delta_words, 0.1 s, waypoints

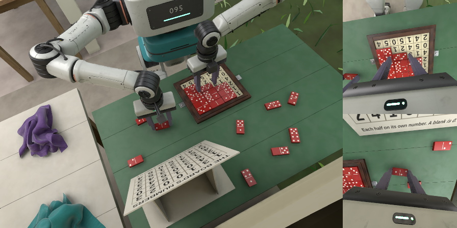R -127 764 368, 0 100 0, -97 0 -23, 54. L 51 750 526, 0 100 0, 90 0 44, 61. Base. Camera 1574, -10 88 47, 99 12 0

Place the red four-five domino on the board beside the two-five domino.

R up 13 tipaway 0 close 10 L right 5 up 9 away 1 cw 1 B499500500
